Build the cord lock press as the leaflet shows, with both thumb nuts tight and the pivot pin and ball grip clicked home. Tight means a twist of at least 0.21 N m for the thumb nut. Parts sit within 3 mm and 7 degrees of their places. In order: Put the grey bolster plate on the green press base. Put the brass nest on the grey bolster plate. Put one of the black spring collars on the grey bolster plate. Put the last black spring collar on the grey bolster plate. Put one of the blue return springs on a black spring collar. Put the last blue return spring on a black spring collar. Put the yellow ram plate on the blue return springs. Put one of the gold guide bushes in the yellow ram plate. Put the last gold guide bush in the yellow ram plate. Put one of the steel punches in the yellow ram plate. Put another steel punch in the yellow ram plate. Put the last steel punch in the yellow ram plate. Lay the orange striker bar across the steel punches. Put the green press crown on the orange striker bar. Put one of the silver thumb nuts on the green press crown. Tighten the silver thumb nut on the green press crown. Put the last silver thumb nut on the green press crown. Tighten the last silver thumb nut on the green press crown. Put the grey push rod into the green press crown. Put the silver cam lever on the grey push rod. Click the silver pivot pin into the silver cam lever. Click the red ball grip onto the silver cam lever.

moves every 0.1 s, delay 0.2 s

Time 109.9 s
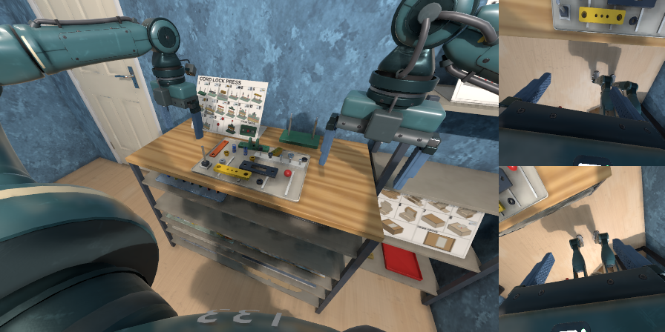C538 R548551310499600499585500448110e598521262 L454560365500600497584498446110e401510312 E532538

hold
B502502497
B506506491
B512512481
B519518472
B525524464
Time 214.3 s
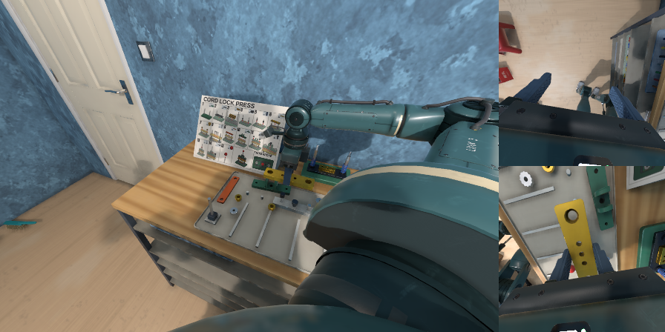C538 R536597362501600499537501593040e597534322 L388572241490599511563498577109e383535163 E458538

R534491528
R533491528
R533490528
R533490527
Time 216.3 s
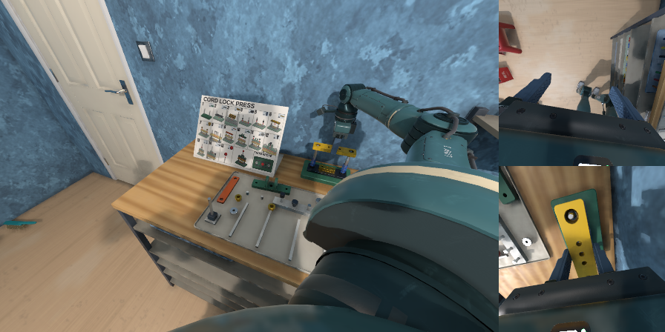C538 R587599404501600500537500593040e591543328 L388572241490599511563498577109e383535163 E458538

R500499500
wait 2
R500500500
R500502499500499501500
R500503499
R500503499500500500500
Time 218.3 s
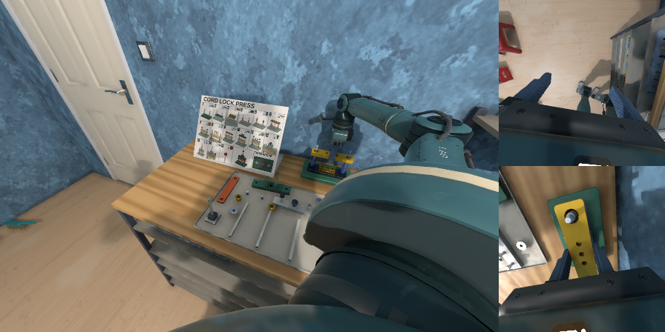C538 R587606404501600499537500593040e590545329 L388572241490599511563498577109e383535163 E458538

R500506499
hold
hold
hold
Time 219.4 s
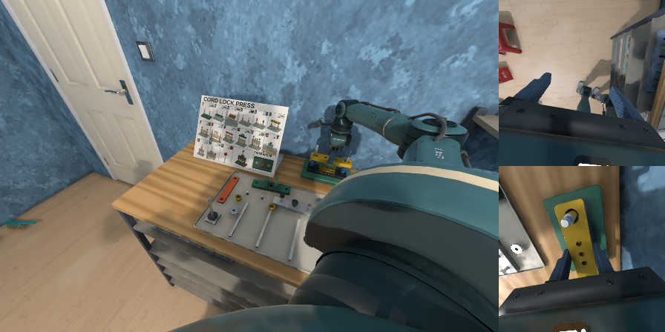C538 R587611403501600499537500593040e590546329 L388572241490599511563498577109e383535163 E458538

R500500500500500500514
hold
hold
hold
hold
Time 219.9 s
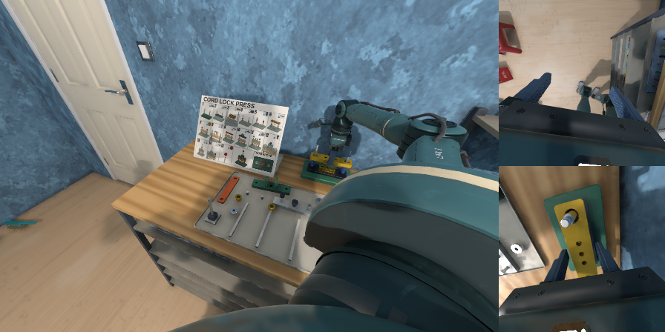C538 R587611403501600499537500593054e590546329 L388572241490599511563498577109e383535163 E458538

hold
R500495500
R500488499
R499480498
R497477497500502500486
R489482489500506500500
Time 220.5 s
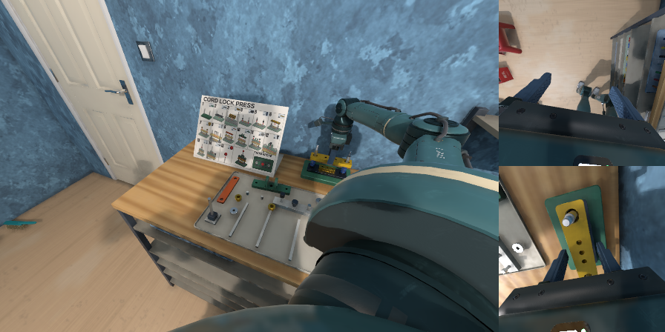C538 R587609403501600499537500593054e590545329 L388572241490599511563498577109e383535163 E458538

R479491480500509500500
R472499473500512500500
R469503470499514501500
R469504471499515501500e508485490
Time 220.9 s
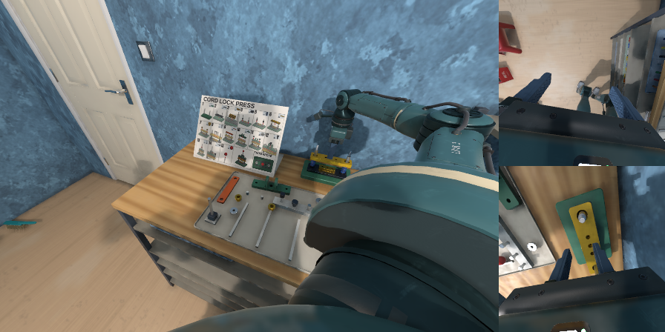C538 R582601399501600500544500590040e594538325 L388572241490599511563498577109e383535163 E458538

R471504474499516500500
R473504480500517501500
R475506483500518501500
R475506484500519500500
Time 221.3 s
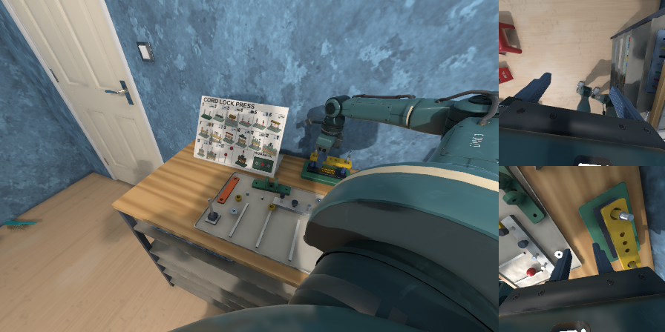C538 R568604385501600499564500577040e598531321 L388573241490599511563498577109e383536163 E458538

R476506484500519500500
R477507485500519500500
R477506486499519500500
R476506485499519501500
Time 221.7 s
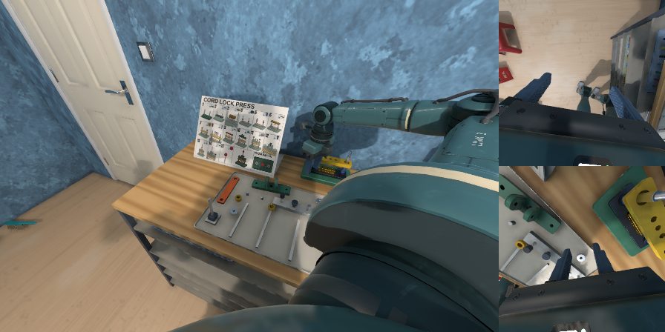C538 R558606377501600499583500556040e598531321 L388573241490599511563498577109e383536163 E458538

R476505485500519501500
R476506484500518500500
R476506484500518500500
R476507484500519500500
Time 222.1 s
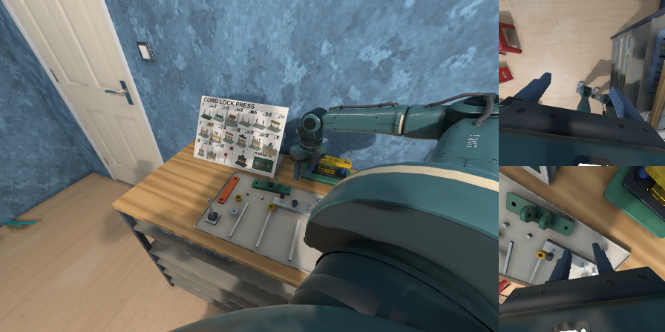C538 R547608371500600499595500532040e597534323 L388573241490599511563498577109e383536163 E458538

R476506484500519500500
R476506484500519500500
R478507485500519501500
R478507484500519501500
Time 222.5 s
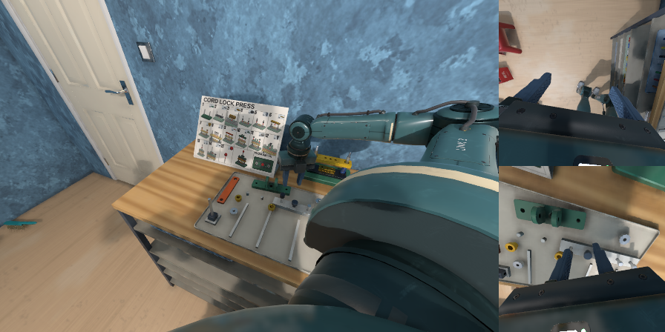C538 R536611363500600499600500505040e594539325 L388573241490599511563498577109e383536163 E458538

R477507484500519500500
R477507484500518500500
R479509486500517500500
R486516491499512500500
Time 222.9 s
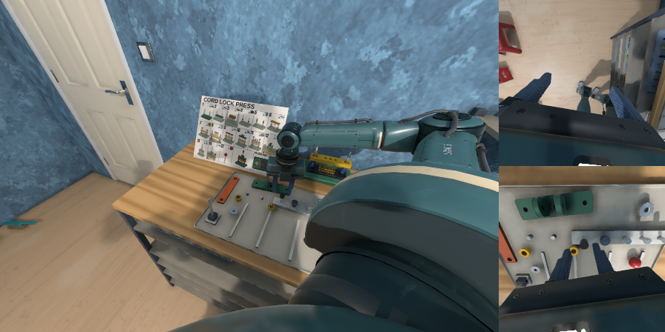C538 R527614357500600499598500481040e592543327 L388573241490599511563498577109e383536163 E458538

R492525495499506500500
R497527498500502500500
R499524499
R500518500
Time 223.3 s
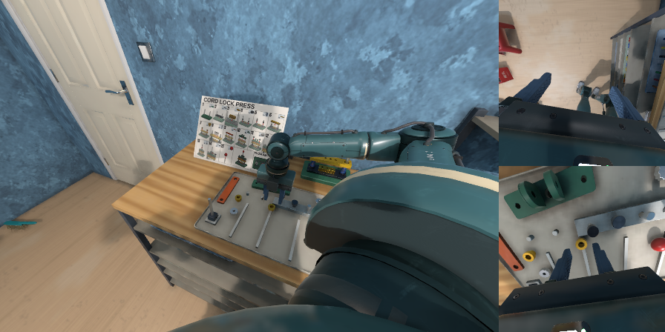C538 R520622353500600498593500463040e588551330 L388573241490599511563498577109e383536163 E458538

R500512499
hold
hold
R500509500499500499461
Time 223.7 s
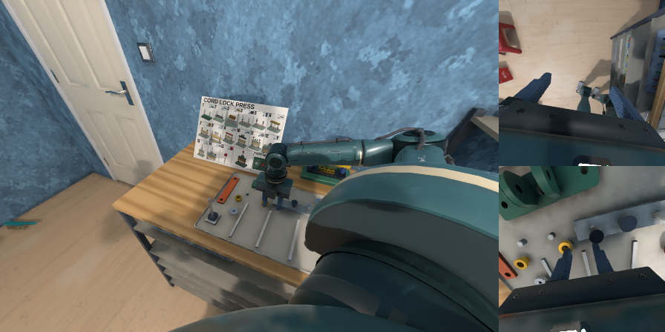C538 R520627353499600500593501463039e588552331 L387573242490599511563498577109e383536164 E458538

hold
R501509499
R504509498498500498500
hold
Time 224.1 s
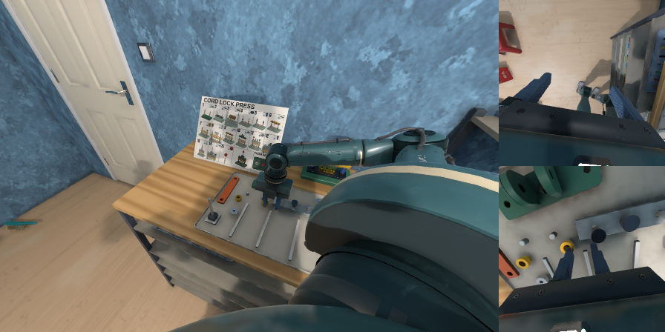C538 R519627353498600501593503463028e588552330 L388573241490599511563498577109e383536163 E458538

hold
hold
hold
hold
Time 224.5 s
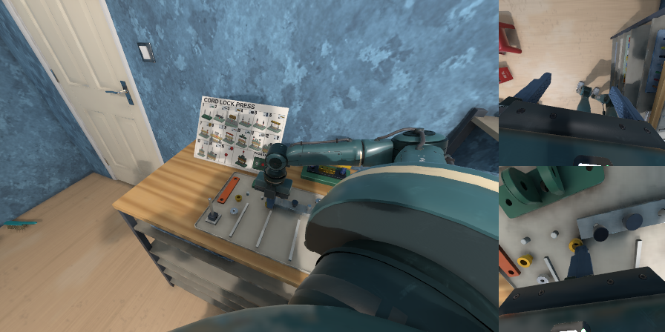C538 R519627353497600500593503463000e588552330 L388573241490599511563498577109e383536164 E458538

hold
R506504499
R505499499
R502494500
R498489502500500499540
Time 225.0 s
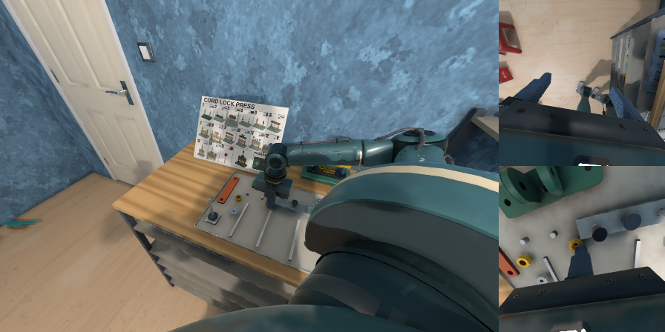C538 R520626353498600500593501463000e588552330 L388573241490599511563498577109e383536163 E458538

R495488502500500500540
R494491502500500500540
R495495503500500500534
R497498502
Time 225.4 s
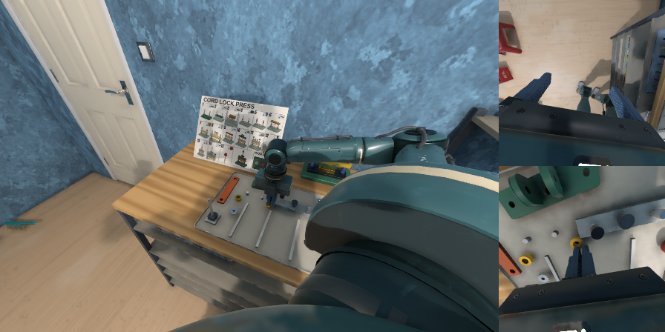C538 R519623353499600499593501463013e587552330 L388573241490599511563498577109e383535163 E458538

hold
hold
hold
R500501501500503500496
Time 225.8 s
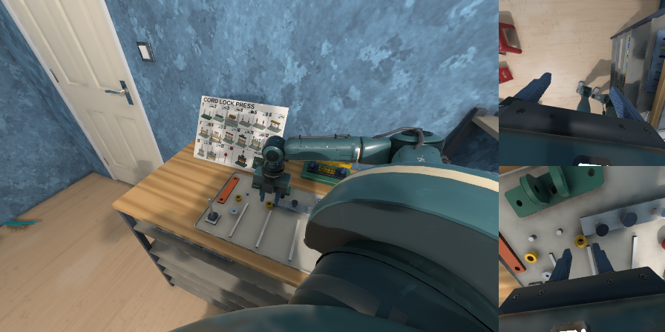C538 R517622354499600499593500463042e586553331 L388573241490599511563498577109e383535163 E458538

R500501502500506500500
R500501502500510500500
R500501502500513500500
R500502502500514500500
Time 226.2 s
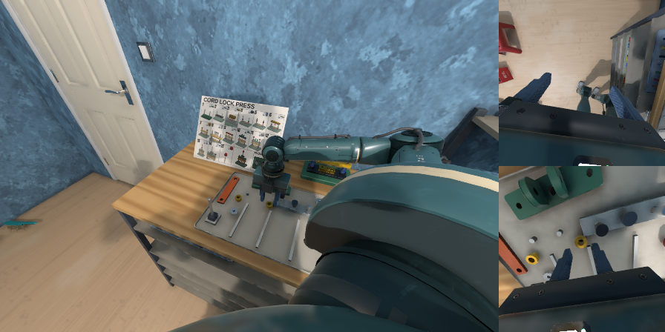C538 R517622354499600499591501458038e586553331 L388573241490599511563498577109e383536163 E458538

R501502502500514500500
R501503502500513500500
R501504502500511500500
R500508502500507500500
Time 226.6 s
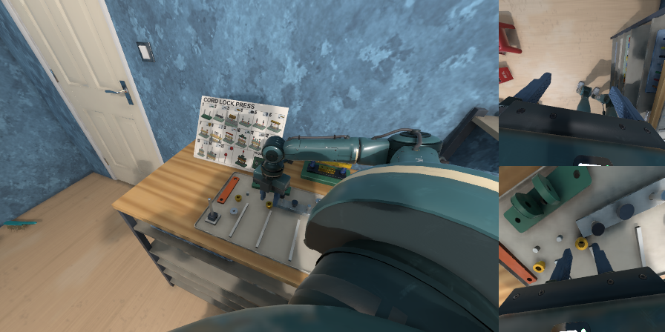C538 R517623355499600499582500442038e586554331 L388573241490599511563498577109e383536163 E458538

R500511501
R500511500
R500509500
R499507500
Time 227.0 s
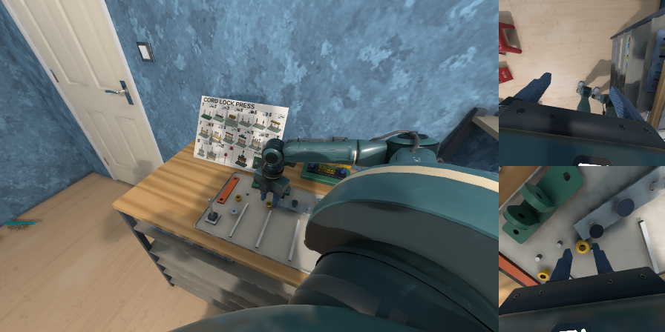C538 R517626356499600499575500434038e585555331 L388573241490599511563498577109e383536163 E458538

R499505500
hold
hold
hold
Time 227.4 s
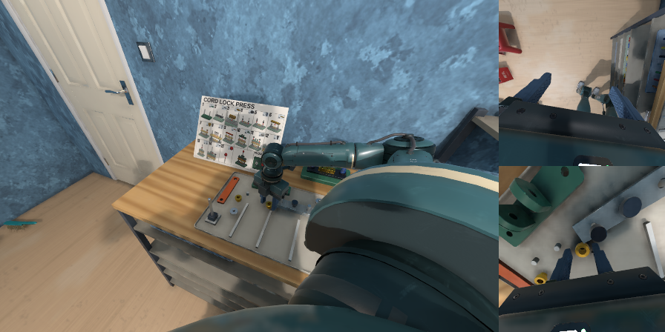C538 R516629356499600499575500434038e585556331 L388573241490599511563498577109e383536163 E458538

R501500501500500500462
hold
R500500500
hold
hold
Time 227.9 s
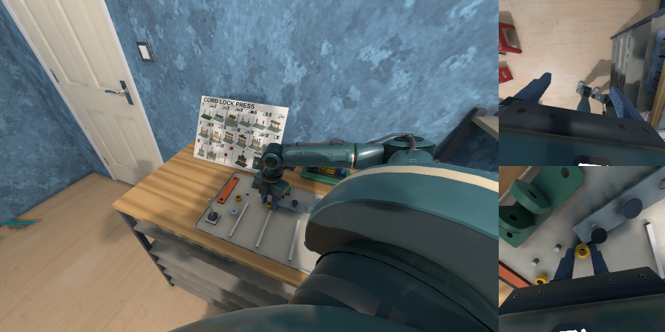C538 R517629356499600499575500434025e585556331 L388573241490599511563498577109e383536163 E458538

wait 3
R500496500
R500490500
R500484501
R500479500
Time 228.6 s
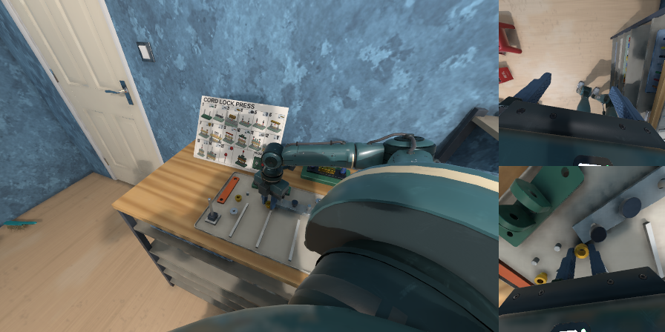C538 R517627356499600500575500434025e585556331 L388573241490599511563498577109e383536163 E458538

R500473500
R501468501
R503466502499498500500
R507468502499495500500
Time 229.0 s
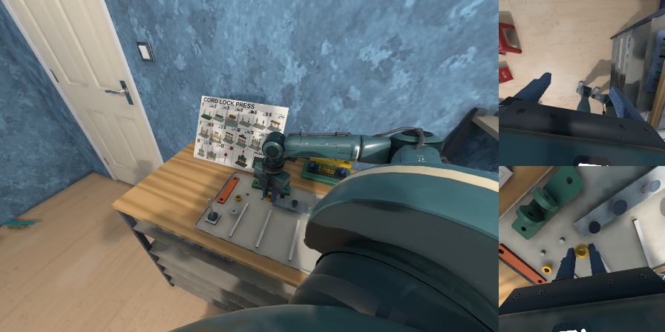C538 R517616356499600500575501434025e587552331 L388573241490599511563498577109e383536163 E458538

R515476506500490500500
R523485510500485500500
R527490512500482500500
R528491513500481500500
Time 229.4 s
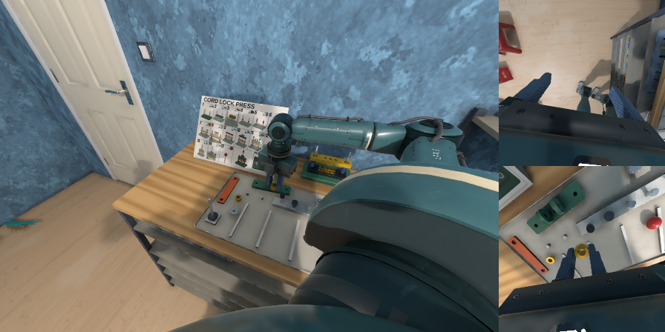C538 R521606358499600499581501442025e589547330 L388573241490599511563498577109e383536163 E458538

R527492512500481500500
R527493511500481500500
R527493512500481499500
R527492512500481499500e508488490
